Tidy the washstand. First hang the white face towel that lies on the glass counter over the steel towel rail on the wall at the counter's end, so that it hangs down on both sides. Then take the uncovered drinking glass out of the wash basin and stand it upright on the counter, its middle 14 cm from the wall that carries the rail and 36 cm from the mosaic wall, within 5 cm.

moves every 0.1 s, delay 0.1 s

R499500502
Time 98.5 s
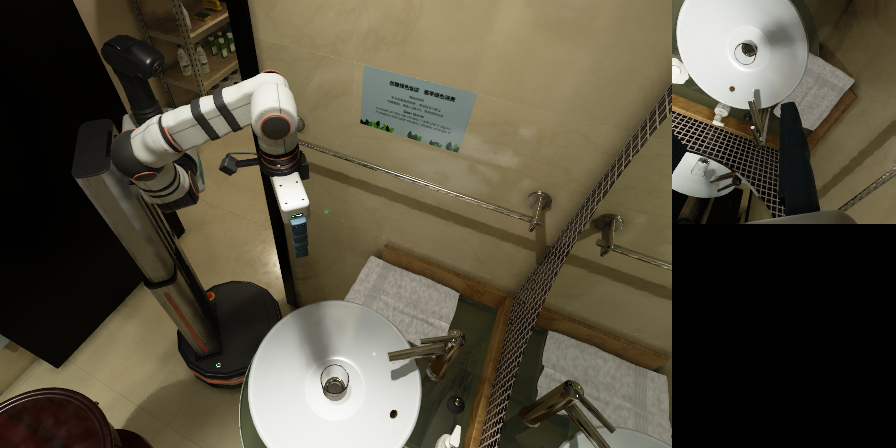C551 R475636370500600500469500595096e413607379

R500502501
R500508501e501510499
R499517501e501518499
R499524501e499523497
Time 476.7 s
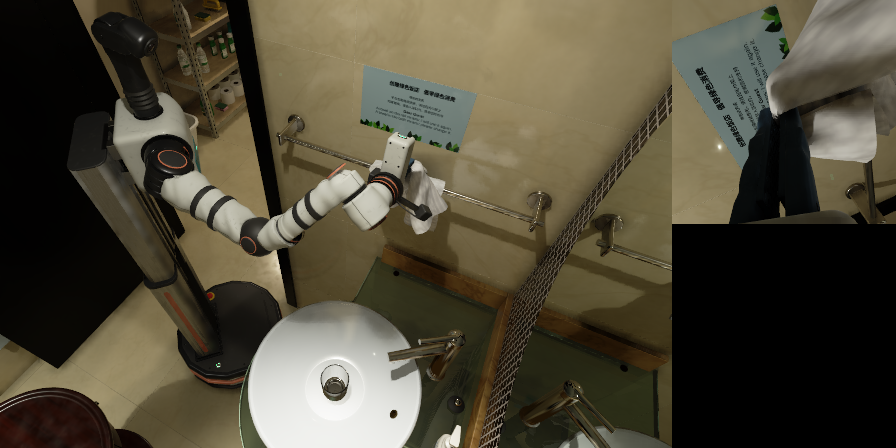C551 R538640410548525584487597478004e455664378

hold
hold
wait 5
R498497506501500499500
R497495512
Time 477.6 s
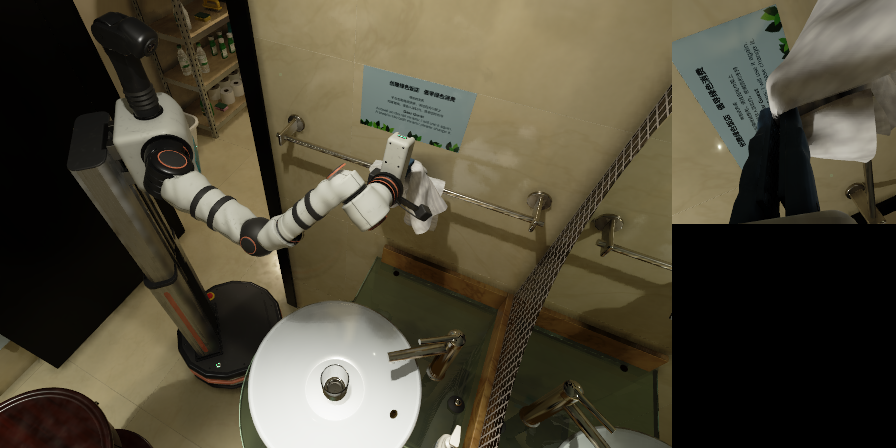C551 R538640411549525584487597478004e455664378

R497494515502501499500
R497493515
R497494514502501499500
R497494514502501498500
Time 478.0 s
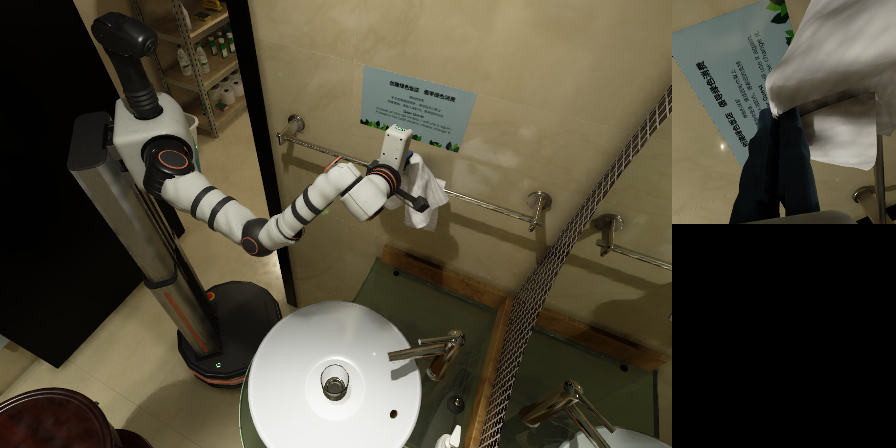C551 R538638417550523584488597480004e456666380

R497494512502500498500
R496495510502500499500
R497496506
R497499501500500500500
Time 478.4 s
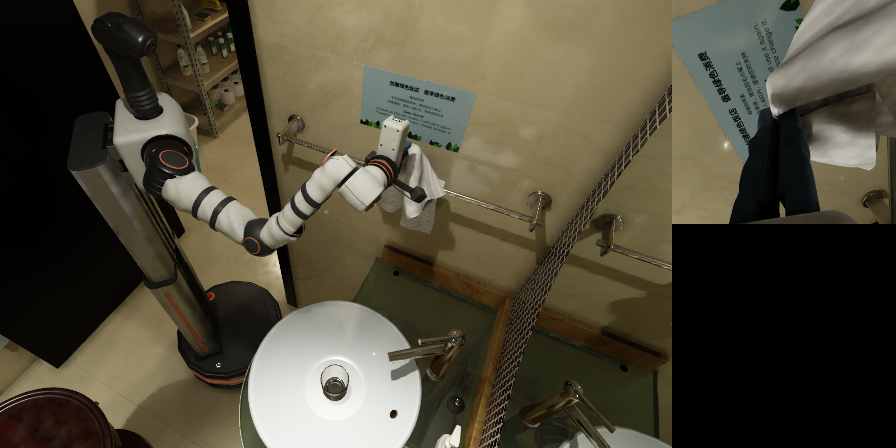C551 R537636421551521584489598482004e456668381

R495504494498500501500
R493509488495500503500
R492513483494500504500
R492516480493500504500
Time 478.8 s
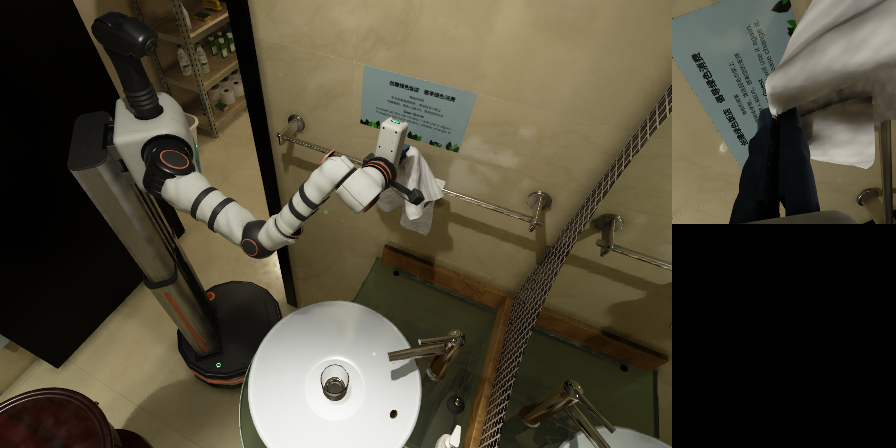C551 R536639417550526582486596477004e454667378

R492521481492500505500
R493525483491500505500
R494527485491500505500
R495528486491500505500
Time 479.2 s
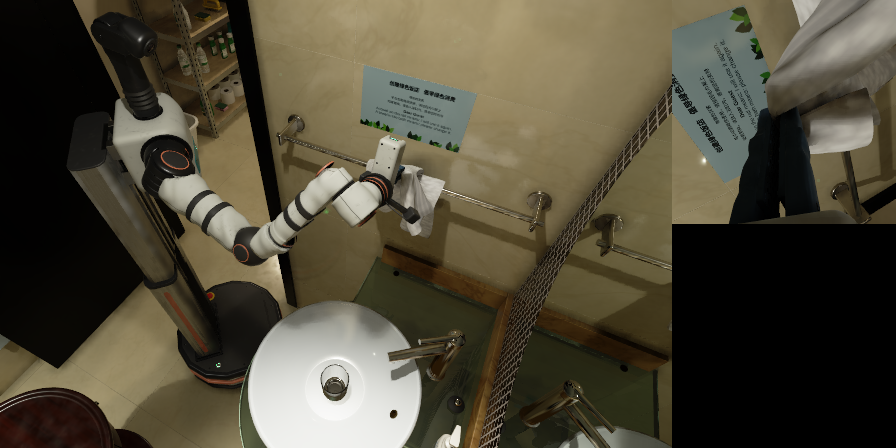C551 R533649409548539579480592467005e451668373

R496530490491500506500
R498531494491500506500
R498532499490500506500
R497532503490500506500
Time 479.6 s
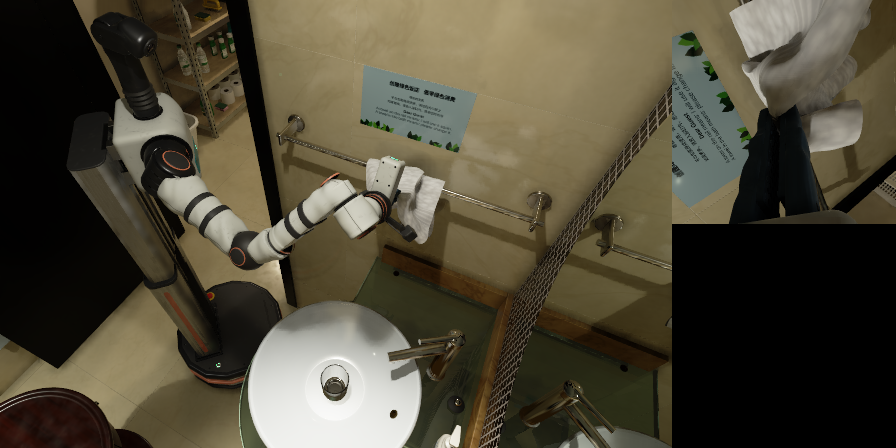C551 R533663405544552573473585455005e450670374

R498528504491500505500
R499522503493500504500
R498512502496500502500
R498504501
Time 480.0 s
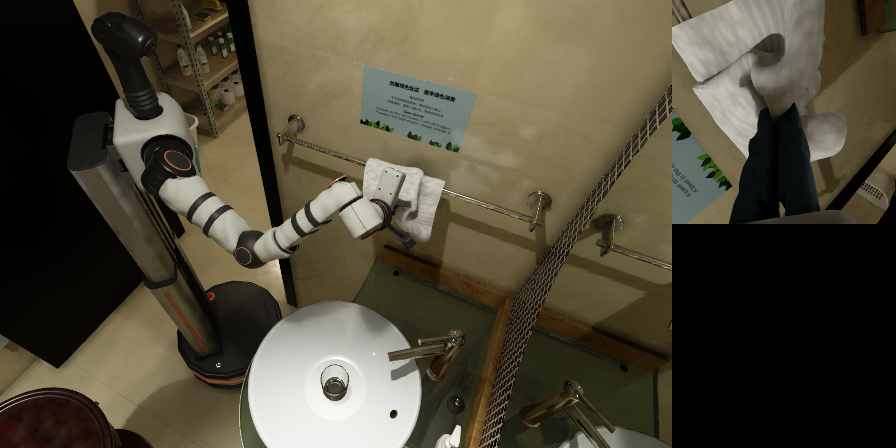C551 R533674406540563566467577446005e451674377

hold
hold
hold
hold
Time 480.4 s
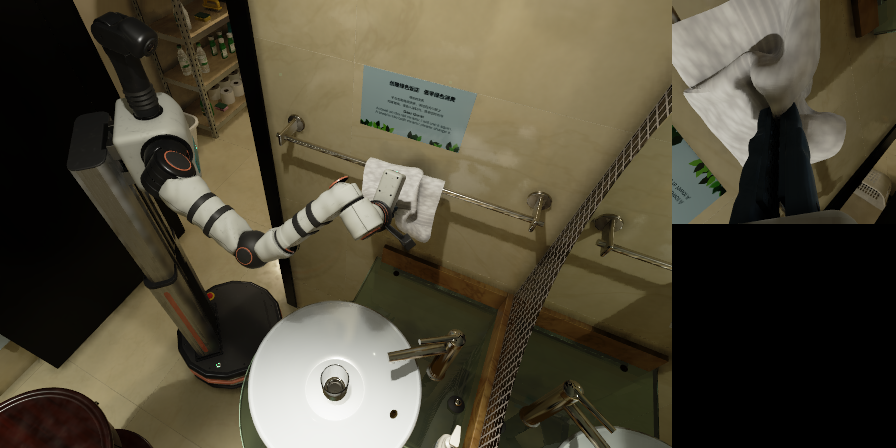C551 R533675406540563566467577446005e451674377

hold
hold
hold
R498503502497500502500
R499507504494500503500
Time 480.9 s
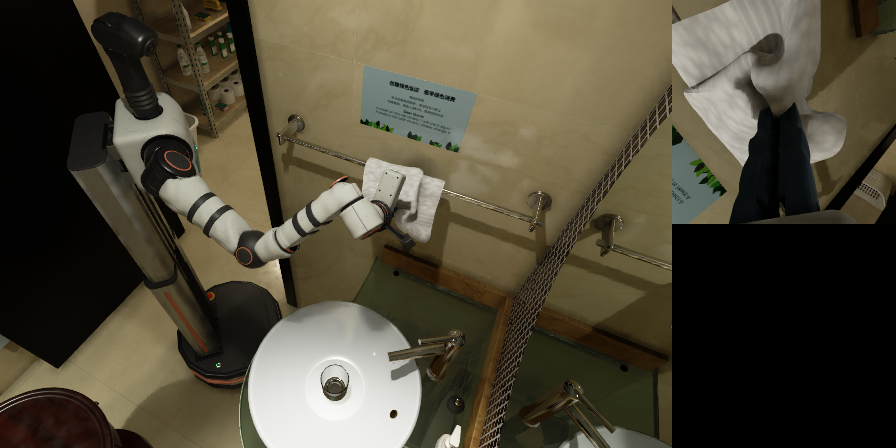C551 R533675406539565565466576445005e452674378

R500510506493500504500
R501511506492500504500
R501512506492500504500
R500511507492500504500
